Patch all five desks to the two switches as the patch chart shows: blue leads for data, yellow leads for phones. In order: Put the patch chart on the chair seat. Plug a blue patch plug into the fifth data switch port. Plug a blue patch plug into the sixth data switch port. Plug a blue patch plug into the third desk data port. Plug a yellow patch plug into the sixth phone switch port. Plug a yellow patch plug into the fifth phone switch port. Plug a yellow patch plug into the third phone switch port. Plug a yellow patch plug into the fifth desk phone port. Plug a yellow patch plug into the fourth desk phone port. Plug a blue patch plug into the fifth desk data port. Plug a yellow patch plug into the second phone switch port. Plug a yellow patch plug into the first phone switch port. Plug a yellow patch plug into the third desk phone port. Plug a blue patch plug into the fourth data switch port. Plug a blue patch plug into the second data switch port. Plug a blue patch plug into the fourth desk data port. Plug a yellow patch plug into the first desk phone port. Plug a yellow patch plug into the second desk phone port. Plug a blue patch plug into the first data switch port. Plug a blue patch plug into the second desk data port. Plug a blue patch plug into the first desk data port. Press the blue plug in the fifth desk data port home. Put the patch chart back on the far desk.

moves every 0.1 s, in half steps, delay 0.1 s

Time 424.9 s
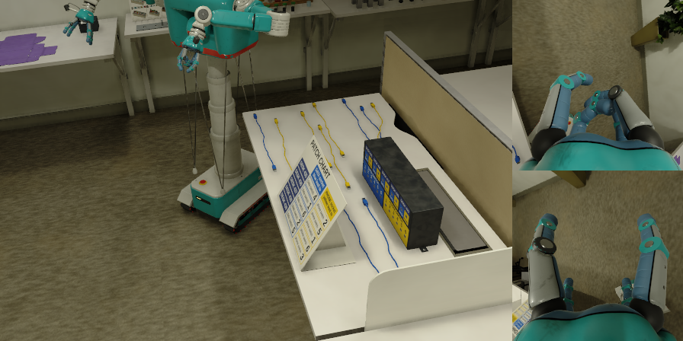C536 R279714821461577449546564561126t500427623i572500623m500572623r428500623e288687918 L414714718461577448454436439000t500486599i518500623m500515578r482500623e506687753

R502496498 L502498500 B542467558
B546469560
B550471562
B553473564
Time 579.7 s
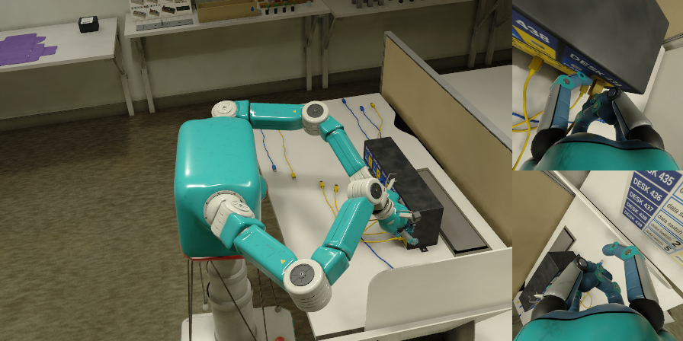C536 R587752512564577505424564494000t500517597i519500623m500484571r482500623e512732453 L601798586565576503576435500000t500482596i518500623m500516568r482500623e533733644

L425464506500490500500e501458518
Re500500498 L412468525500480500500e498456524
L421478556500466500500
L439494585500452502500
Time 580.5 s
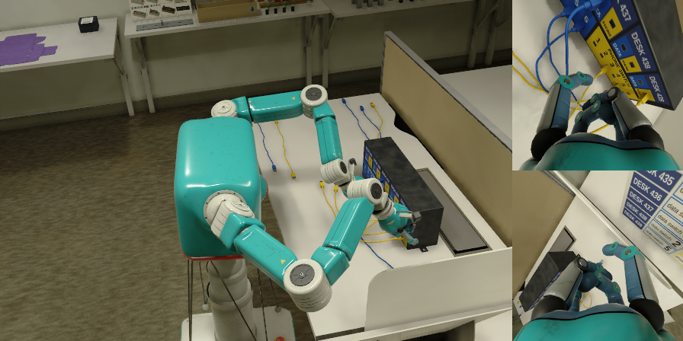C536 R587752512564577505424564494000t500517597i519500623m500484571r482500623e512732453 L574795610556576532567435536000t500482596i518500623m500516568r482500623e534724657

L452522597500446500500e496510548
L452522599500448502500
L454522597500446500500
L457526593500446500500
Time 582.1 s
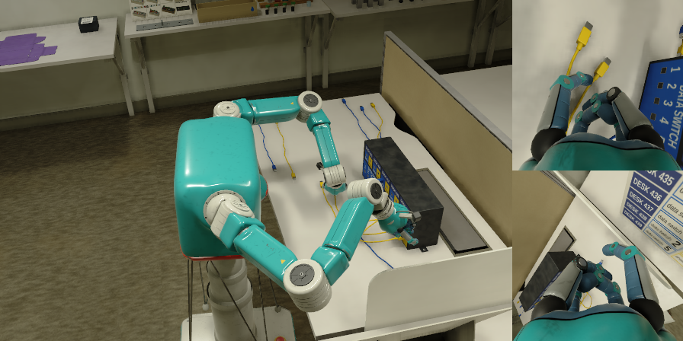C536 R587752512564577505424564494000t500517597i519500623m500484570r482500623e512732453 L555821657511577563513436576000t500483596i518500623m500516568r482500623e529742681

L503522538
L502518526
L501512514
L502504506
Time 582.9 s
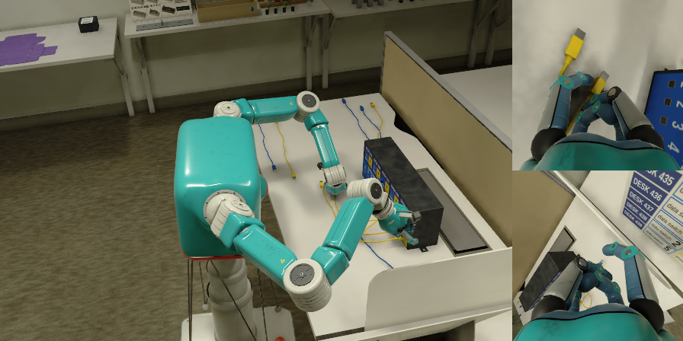C536 R587752512564577505424564494000t500517597i519500623m500484571r482500623e512731453 L556827665511577563514436576000t500482596i518500623m500516568r482500623e527744686

hold
Li491500498r509500498
Li486500494r514500493
Li486500493r514500493
Li486500492r514500492
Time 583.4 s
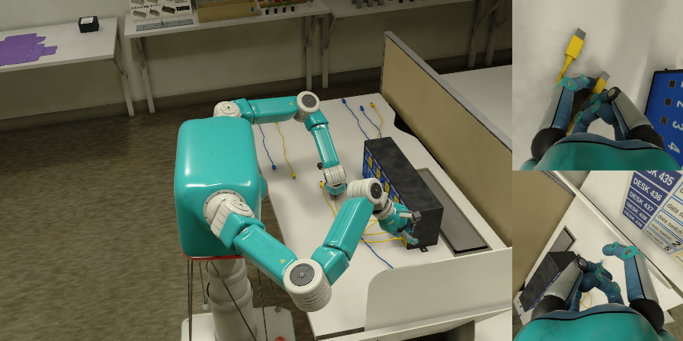C536 R587752512564577505424564494000t500517596i519500623m500484571r482500623e512731453 L556827665511577563514436576000t500482596i512500621m500516568r488500621e527745686

Li486500492r514500492
hold
hold
Lr513500492
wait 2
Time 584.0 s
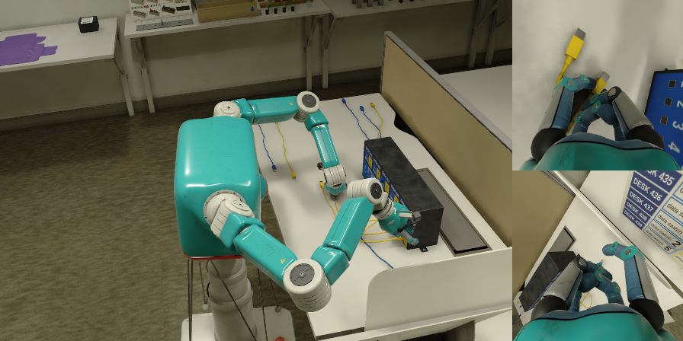C536 R587752512564577505424564494000t500517597i519500623m500484570r482500623e512731453 L556827665511577563514436576000t500482596i512500621m500516568r488500621e527745686

L498470502
L500440500500504500500
L505408488500518498500
L508392473500534500500
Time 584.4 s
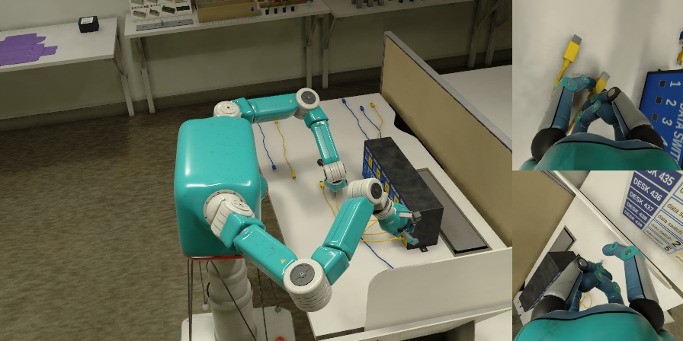C536 R587752512564577505424564494000t500517596i519500623m500484571r482500623e512731453 L556821665512577563515436575000t500482596i512500621m500516568r489500620e527741688

L516404453498546502500
L521428437498550502500e506444480
L526450424500552500500
L531466412500552500500
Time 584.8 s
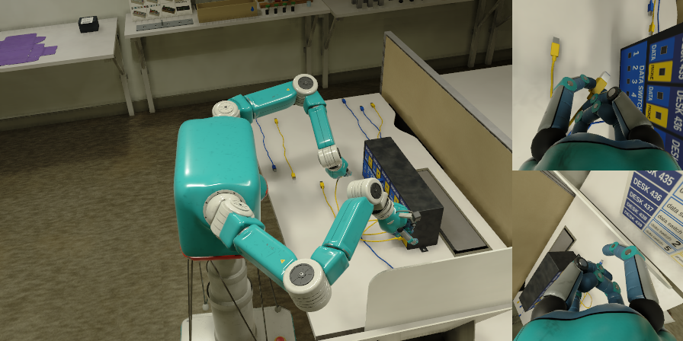C536 R587752512564577505424564494000t500517597i519500623m500484571r482500623e512732453 L560802655530578555537437568000t500482596i512500621m500516568r489500620e527727687

L536474405498552502500
L538480403498552502500
L538482397498554502500
L538484395500552500500
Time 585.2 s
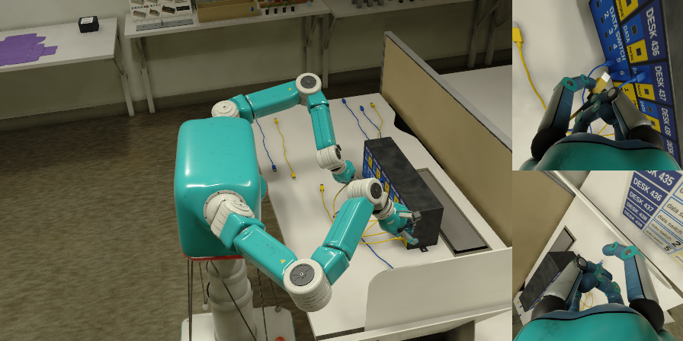C536 R587752512564577505424564494000t500517597i519500623m500484570r482500623e512732453 L568797635548578539562438549000t500483596i512500621m500516568r489500620e530723678

L541490393500550500500
L542498395498546502500e510502445
L551506418498536502500
L556510448498524500500
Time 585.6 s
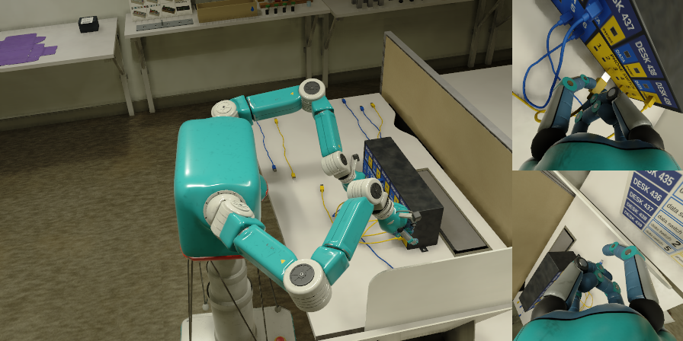C536 R587752512564577505424564494000t500517597i519500623m500484571r482500623e512732453 L578796611558579518576439523000t500482596i512500621m500516568r489500620e533723666

L550510480
L538506501
L520502506
hold
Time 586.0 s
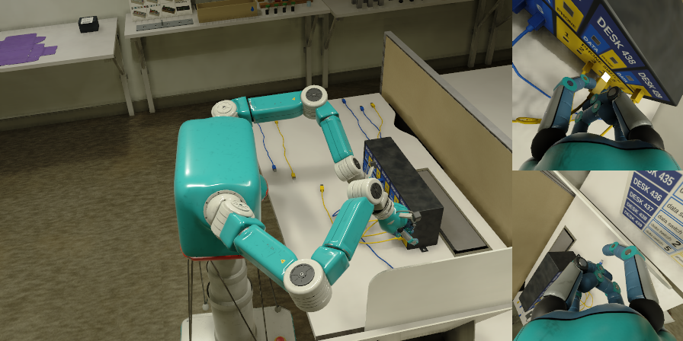C536 R587752512564577505424564494000t500517597i519500623m500484570r482500623e512732453 L588798604559580512578439515000t500482596i512500621m500516568r489500620e534727660

hold
hold
hold
hold
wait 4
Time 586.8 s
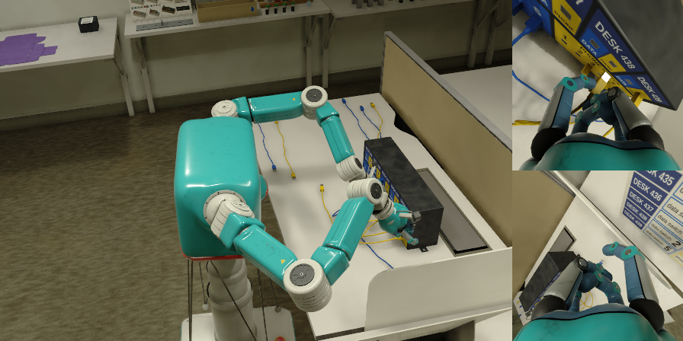C536 R587752512564577505424564494000t500517597i519500623m500484570r482500623e512732453 L589799605560579511578439515000t500482596i512500621m500516568r489500620e534727661

hold
hold
hold
hold
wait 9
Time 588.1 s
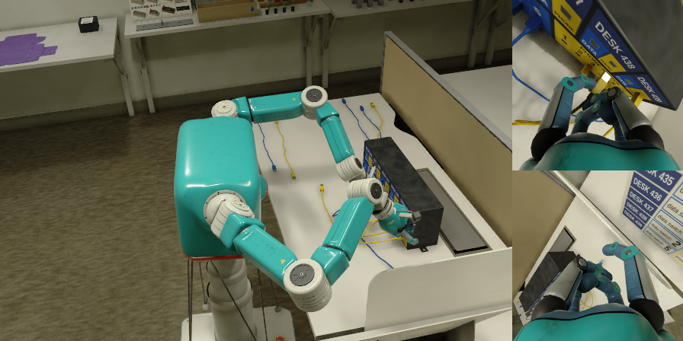C536 R587752512564577505424564494000t500517597i519500623m500484570r482500623e512732453 L589798605560579511578439515000t500483596i512500621m500516568r489500620e534727661

hold
hold
L508496503504498500500
L518496503508498503500
L518496503506498502500
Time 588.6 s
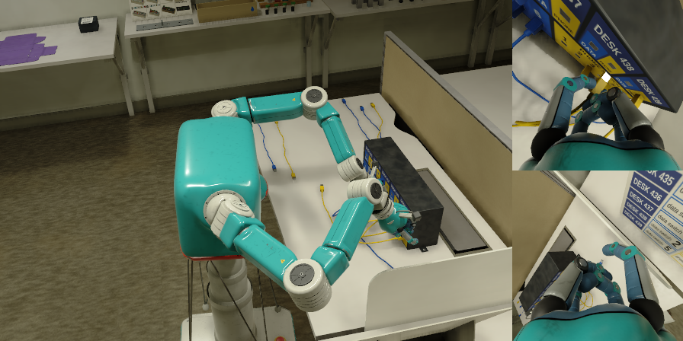C536 R587752512564577505424564494000t500517597i519500623m500484570r482500623e512732453 L591799605559579514578439515000t500482596i512500621m500516568r489500620e534727660

L512496503
L510496503
L508496501
L508496501
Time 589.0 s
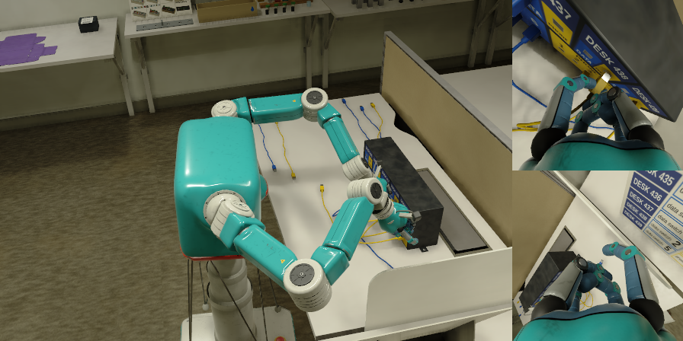C536 R587752512564577505424564494000t500517597i519500623m500484570r482500623e512732453 L594798606558580515579440514000t500483596i512500621m500516568r489500620e534728658

L506496500
hold
hold
hold
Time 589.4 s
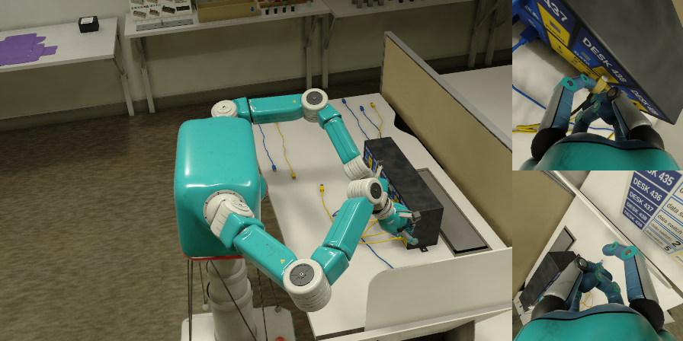C536 R587752512564577505424564494000t500517596i519500623m500484570r482500623e512732453 L595799606558580515579440514000t500482596i512500621m500516568r489500620e534728658

L504496502
L506496502
L510496503
L512496503
L512496503
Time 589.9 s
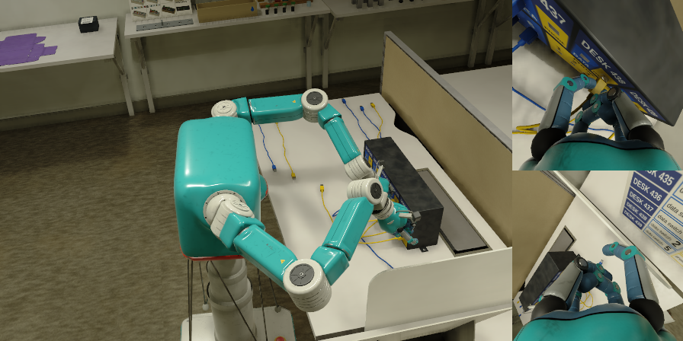C536 R587752512564577505424564494000t500517597i519500623m500484570r482500623e512732453 L595799606558580515579440514000t500482596i512500621m500516568r489500620e534728658

L514496503
L518498505
L518498505
L510500503
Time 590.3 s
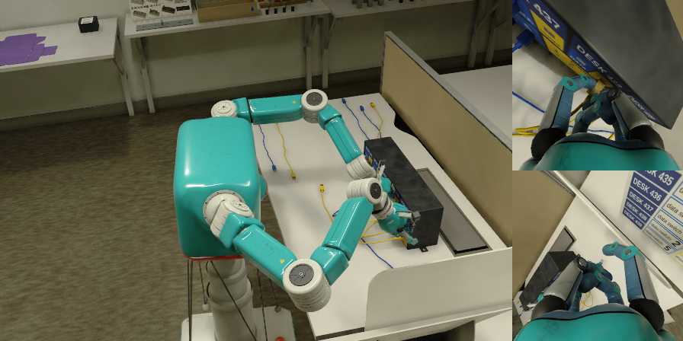C536 R587752512564577505424564494000t500517596i519500623m500484570r482500623e512732453 L598798606558580515579440514000t500483596i512500621m500516568r490500619e534729657

L506498502
L500496502
L494498500
L494498500
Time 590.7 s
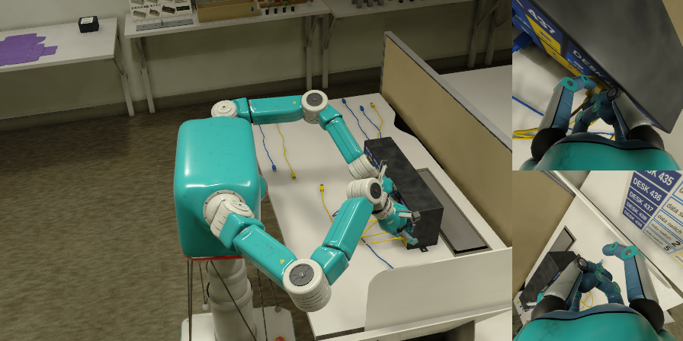C536 R587752512564577505424564494000t500517596i519500623m500484570r482500623e512732453 L598798607558580515579440514000t500482596i512500621m500516568r490500619e534729657

hold
hold
Li507500499r493500499
hold
Li507500499r493500499
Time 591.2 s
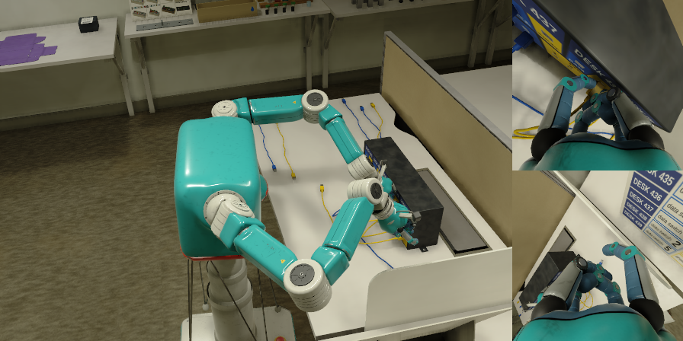C536 R587752512564577505424564494000t500517597i519500623m500484570r482500623e512732453 L598799607558580515579440514000t500483596i513500621m500516568r488500620e534729657

Li508500500r492500500
L498496500i503500502r496500503
Li499500502r501500502
Li496500502r504500502
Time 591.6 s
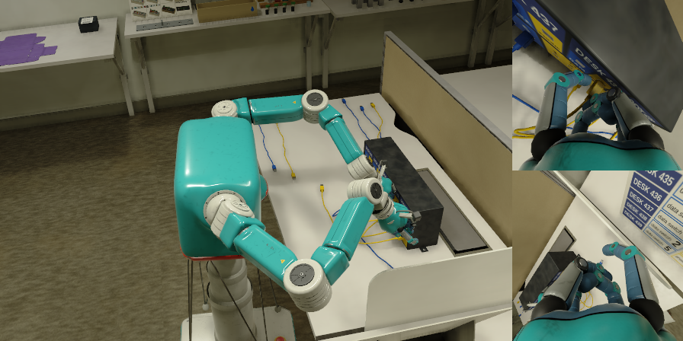C536 R587752512564577505424564494000t500517596i519500623m500484570r482500623e512732453 L598799606558580515579440514000t500482596i521500620m500516568r480500619e534729657

Li497500502r502500502
hold
hold
Lr500500501
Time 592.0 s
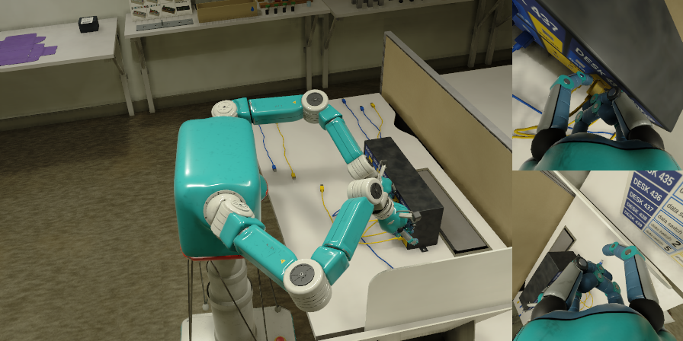C536 R587752512564577505424564494000t500517597i519500623m500484570r482500623e512732453 L598799606558580515579440514000t500482596i518500623m500516568r481500622e534729657

Rm500500507
L494494500
L476484496
L457472491500504498500
L435466479498522496500
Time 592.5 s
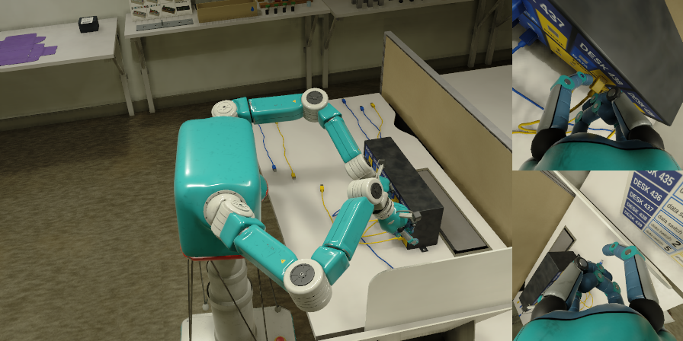C536 R587752512564577505424564494000t500517596i519500623m500484570r482500623e512732453 L594797606559580515579440514000t500482596i518500623m500516568r481500623e534728658

Rm500499506 L422468468496538494500
L426474466496540496500e491466533
L442480471496536496500
L459484481498526498500
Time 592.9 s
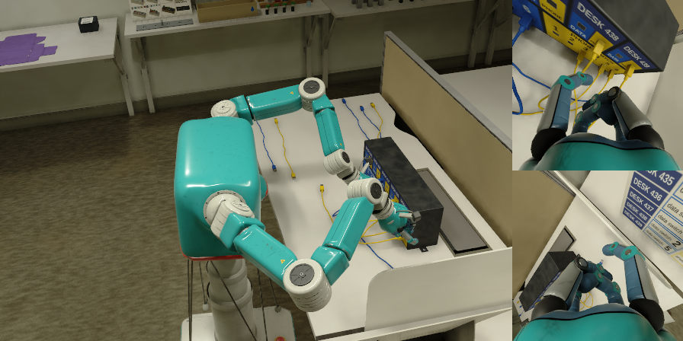C536 R587752512564577505424564494000t500517597i519500623m500484570r482500623e512732453 L580791599563577498577437495000t500482596i518500623m500516568r481500623e533721665

L473486488498518498500
L485490493
hold
hold
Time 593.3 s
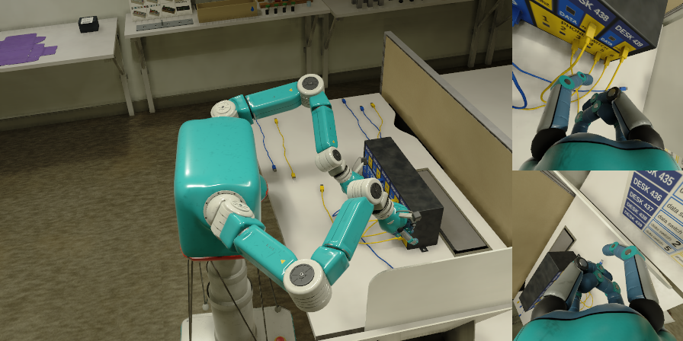C536 R587752512564577505424564494000t500517596i519500623m500484570r482500623e512732453 L575789596564576490575435487000t500482596i518500623m500516568r481500623e532719668

L500498500500502500500
hold
hold
B500500499
B500500490
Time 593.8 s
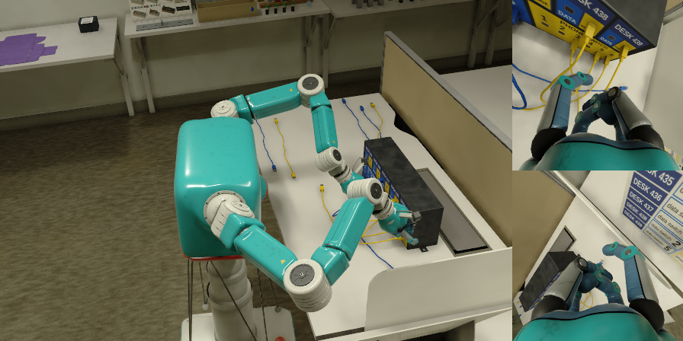C536 R587752512564577505424564494000t500517596i519500623m500484570r482500623e512732453 L575790596564576489575435487000t500482596i518500623m500516568r481500623e532719668

B500500473
R496496498 L496496498 B500500455
L496496496 B500498445
R498498498 B500496444
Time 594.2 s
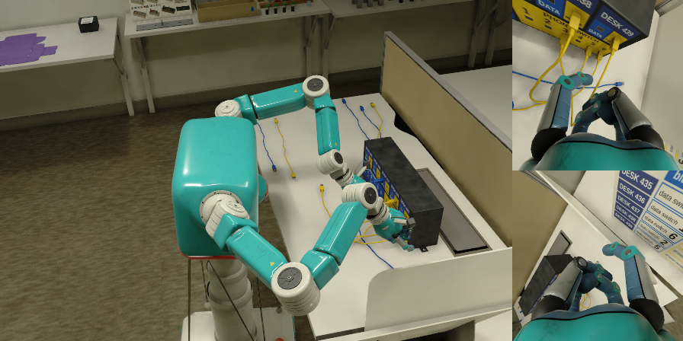C536 R581752503564577500423564499000t500517596i519500623m500484570r482500623e502732450 L575789588563576484574435481000t500483596i518500623m500516568r481500623e537719662

B501494450
B500492465
B500491485
R501496506 L499496504
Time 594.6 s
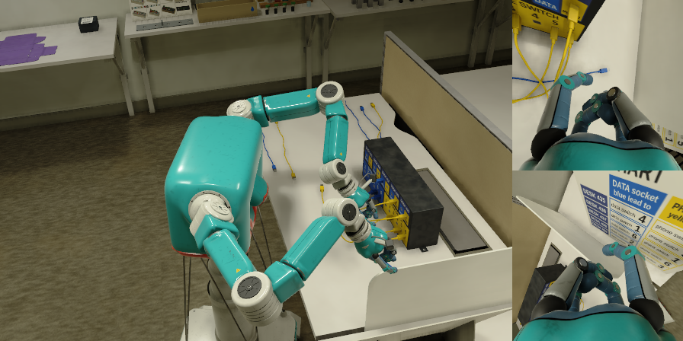C536 R569752486564577491424564510000t500517596i519500623m500484570r482500623e483732445 L575789572560576476571436471000t500482596i518500623m500516568r481500623e548719650

hold
hold
hold
hold
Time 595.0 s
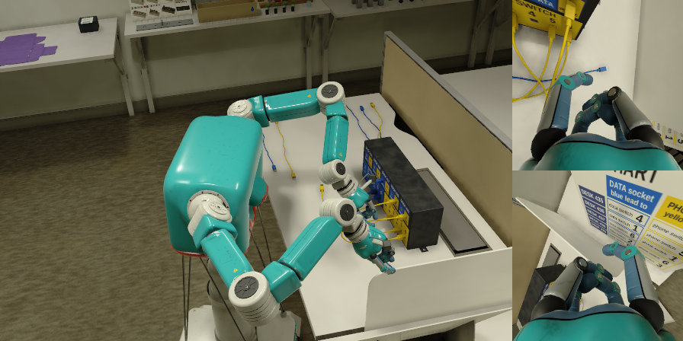C536 R567752486564577491424564511000t500517597i519500623m500484570r482500623e482732445 L574789571560576475571435471000t500482596i518500623m500516568r481500623e548719650

hold
hold
hold
hold
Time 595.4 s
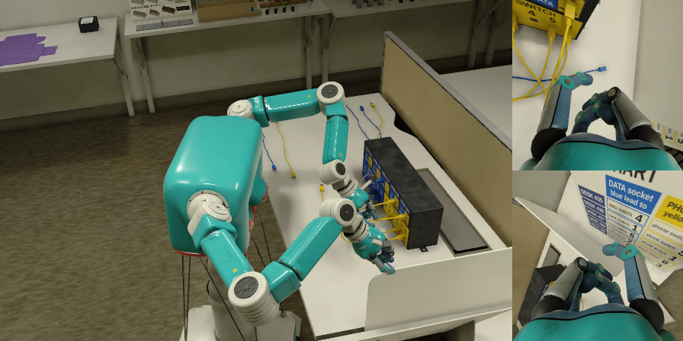C536 R567752486564577490424564511000t500517596i519500623m500484570r482500623e481732445 L574789571560576475571436471000t500482596i518500623m500516568r481500623e548719650

L506498497500510500500 B500500500
L513502492500522500500
L517512490500536500500
L524526486500544500500
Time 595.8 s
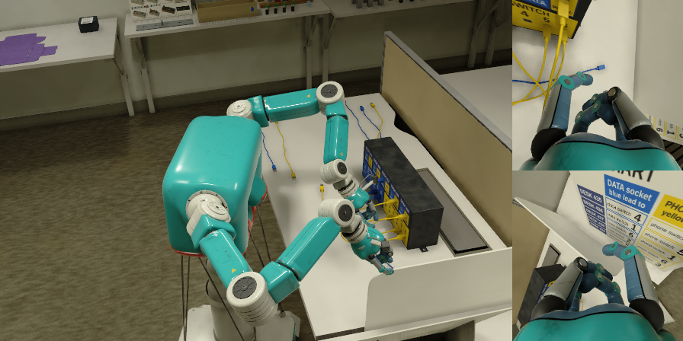C536 R566752486564577490424564511000t500517596i519500623m500484570r482500623e480732445 L574790570557576471568436465000t500482596i518500623m500516568r481500623e547719652

R502500502 L527536488500548500500
L525544488500550500500
L524556486498548500500
L526572482498544500500
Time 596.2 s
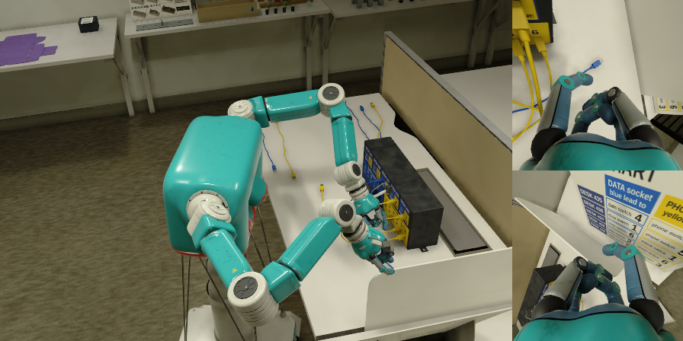C536 R567752486564577490424564511000t500517596i519500623m500484570r482500623e481732445 L580798567544577453552436443000t500483596i518500623m500516568r481500623e548723655

R500498500 L523574480500532498500
L517568481500520498500
L510552486
L507536491
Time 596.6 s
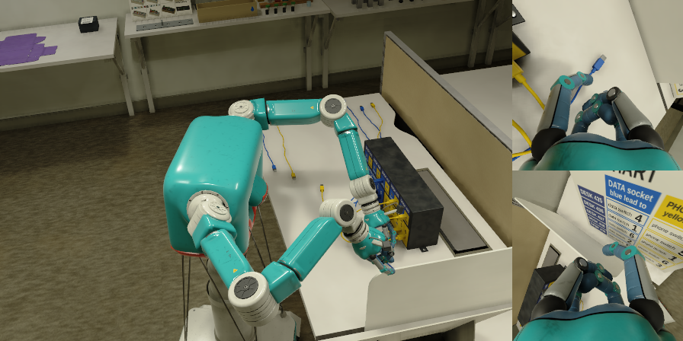C536 R567752486563577490424564511000t500517596i519500623m500484570r482500623e481732445 L585814562531577444537436433000t500482596i518500623m500516568r481500623e549731648

L503518495500500500500
hold
hold
hold
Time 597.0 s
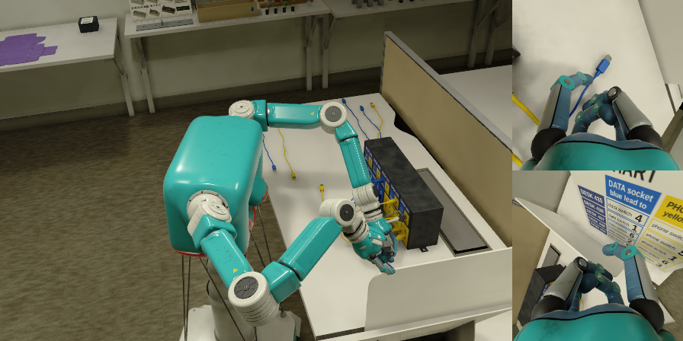C536 R567752486563577490424564511000t500517597i519500623m500484570r482500623e481732445 L587819561530577443536436432000t500482596i518500623m500516568r481500623e549735645

L509508480
L519520461e490522447
L518524455e489540453
L515524465
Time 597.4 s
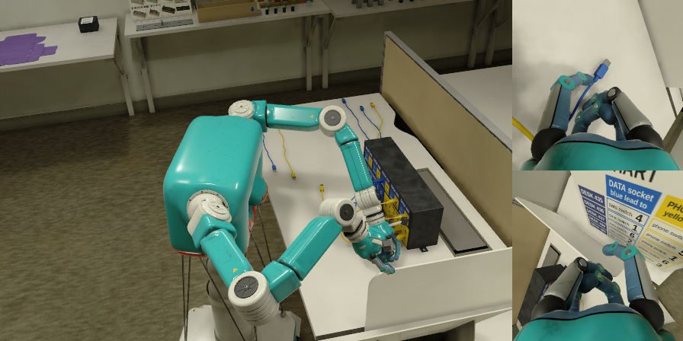C536 R567752486564577490424564511000t500517596i519500623m500484570r482500623e481732445 L589822557530577443536436432000t500482596i518500623m500516568r481500623e548736639

L509518478
R496494499 L506510487
R496496499
hold
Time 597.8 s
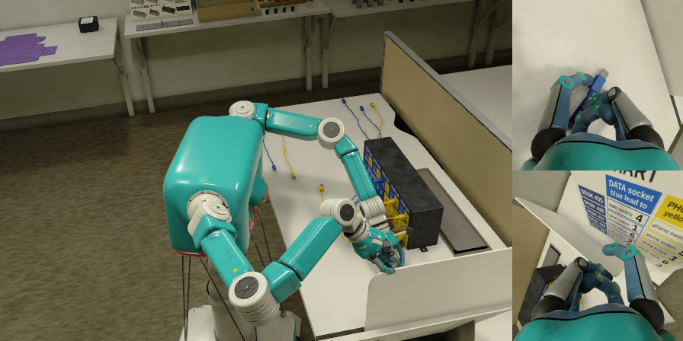C536 R567752486564577490424564511000t500517596i519500623m500484570r482500623e481732445 L591826552530577443536436432000t500482596i518500623m500516568r481500623e546744635

hold
Li493500500r507500500
Rm500500507 Li486500493r514500493
Li486500493r514500493
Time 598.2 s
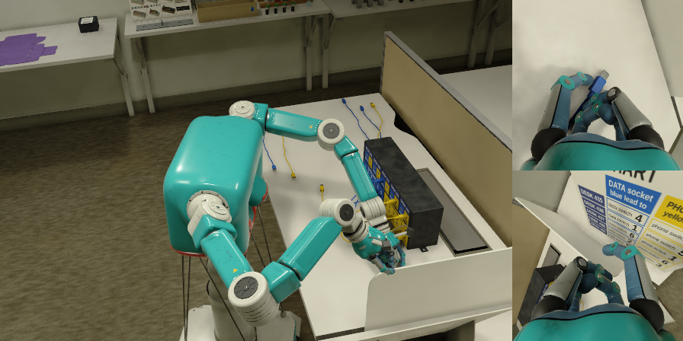C536 R567752486564577490424564511000t500517596i519500623m500484570r482500623e481732445 L591827552530577443536436432000t500482596i517500624m500516568r482500623e546745634

Li486500492r514500492
Li486500492r514500492
hold
hold
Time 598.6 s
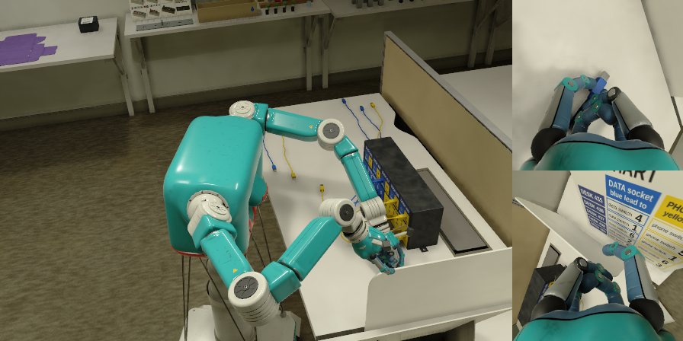C536 R567752486564577490424564511000t500517596i519500623m500484570r482500623e481732445 L591827552530577443536436432000t500482596i512500621m500516568r488500621e546745634

hold
hold
L498478498
L490460497500504500500
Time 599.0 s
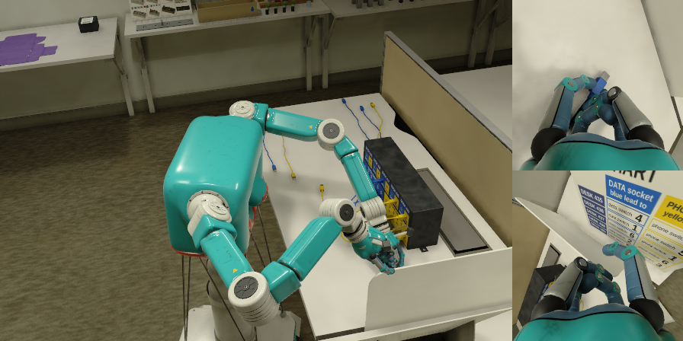C536 R567752486564577490424564511000t500517596i519500623m500484570r482500623e481732445 L591827552531577443536436432000t500482596i512500621m500516568r488500621e546745634

L458460490500516500500
L425474483500526500500e505464503
L406488481500532500500e502470500
L401496488500536500500e503482504
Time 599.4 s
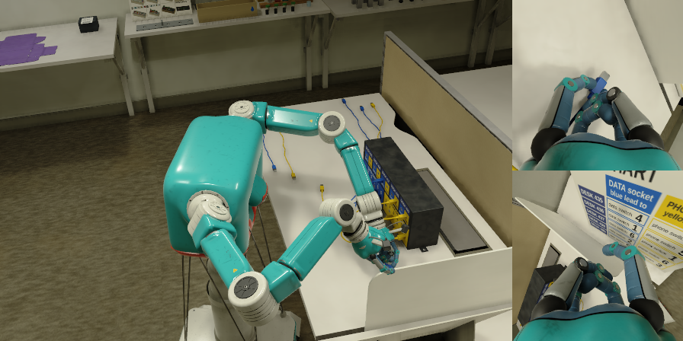C536 R567752486564577490424564511000t500517596i519500623m500484570r482500623e481732445 L583820549524576440529436429000t500482596i512500621m500516568r488500621e547738636

L401500500500536500500e502482512
L398500509500534500500
L399498516500534500500
L398500525500532500500
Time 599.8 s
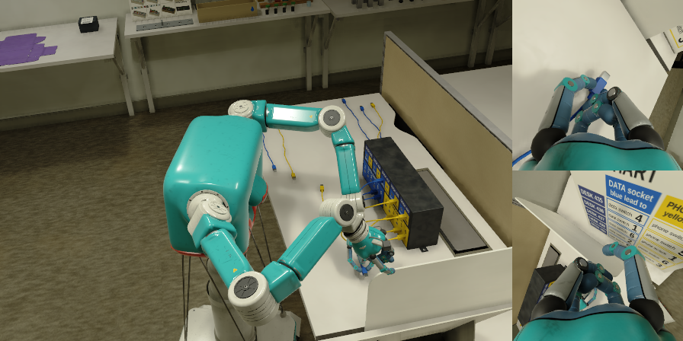C536 R567752486564577490424564511000t500517596i519500623m500484570r482500623e481732445 L561820548508577436509436424000t500482596i512500621m500516568r488500621e547733638

L402498532498530500500
L404496538496528503500e505500534
L409494541496526503500e503506538
L415490542494520501500e504524556
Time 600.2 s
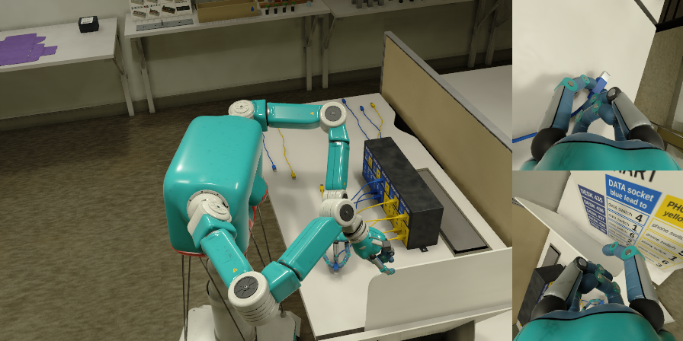C536 R567752486563577490424564511000t500517596i519500623m500484570r482500623e481732445 L540820555493576435492435425000t500482596i512500621m500516568r488500621e549734646

L436474546494500501500e500546583
Rm500499506 L464456548496480503500e491552594
L503442536500464500500e489532576
L529440522502454500500
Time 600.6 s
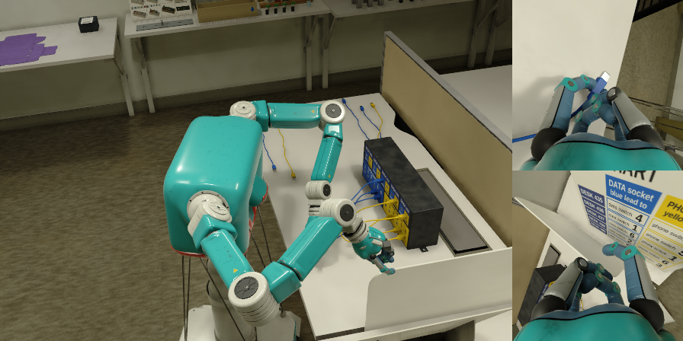C536 R567752486564577490424564511000t500517596i519500623m500484570r482500623e481732445 L527815564492573432492432427000t500482596i512500621m500516568r488500621e548743662

L540440512504452501500
L544442510504452501500
L544446510504452499500
L544450512504452499500
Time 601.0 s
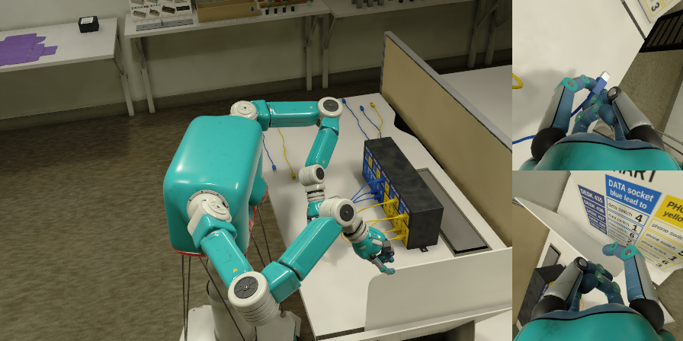C536 R567752486563577490424564511000t500517596i519500623m500484569r482500623e481732445 L535803568515575436518434427000t500482596i512500621m500516568r488500621e547743669

L544454514502452502500
L543462516502450502500
L541472516502450500500
L537478517500452500500
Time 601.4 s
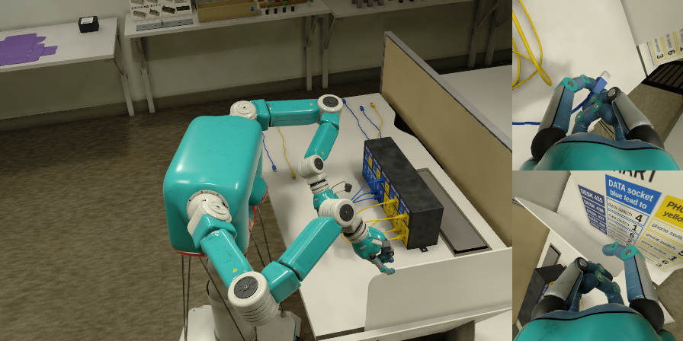C536 R567752486564577490424564511000t500517596i519500623m500484570r482500623e481732445 L546794572537576447544435437000t500482596i512500621m500516568r488500621e548740668

L537484519500452500500
L537488519500452500500
L537488519500452500500
L537490521500452500500
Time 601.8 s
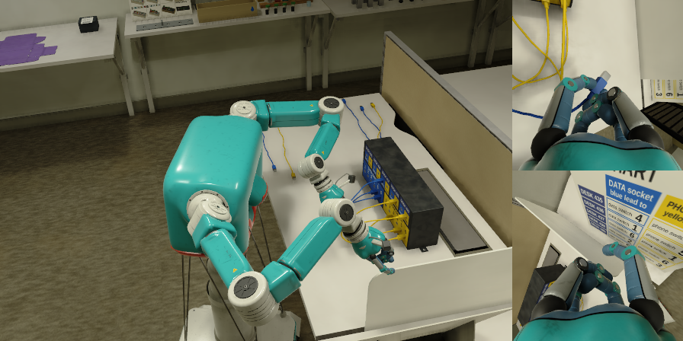C536 R567752486564577490424564511000t500517596i519500623m500484570r482500623e481732445 L555791576553577463563436457000t500482596i512500621m500516568r488500621e548740664

L540492525502452500500
L546494526502450500500
L553498529500452502500
L561504534499452504500
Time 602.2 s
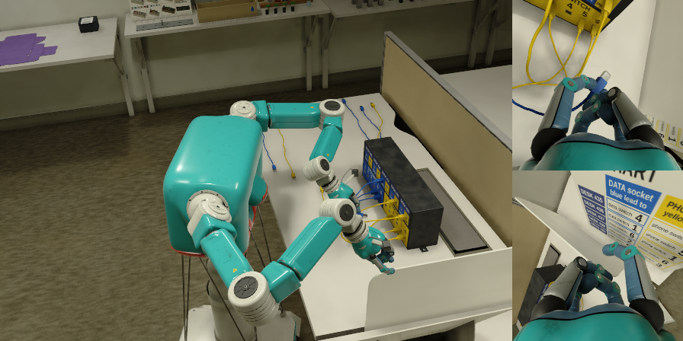C536 R567752486564577490424564511000t500517596i519500623m500484569r482500623e481732445 L564790582562577485575436483000t500482596i512500621m500516568r488500621e549741659

L572512538497454505500
L576518540499458504500
L572522534498472502500
L560524522498486500500
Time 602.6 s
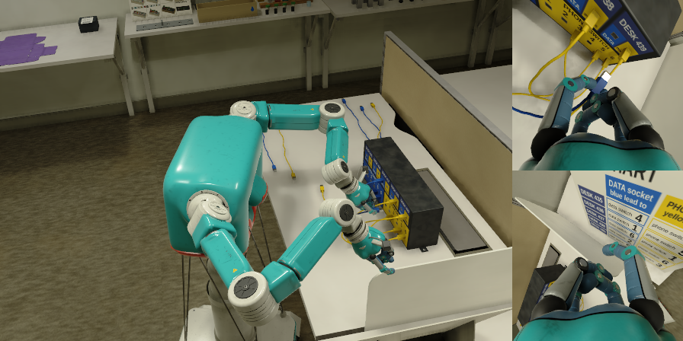C536 R567752486564577490424564511000t500517596i519500623m500484570r482500623e481732445 L580793590561579506578439510000t500482596i512500621m500516568r488500621e549743659

L544518512
L529510504
L512502502
L502498502
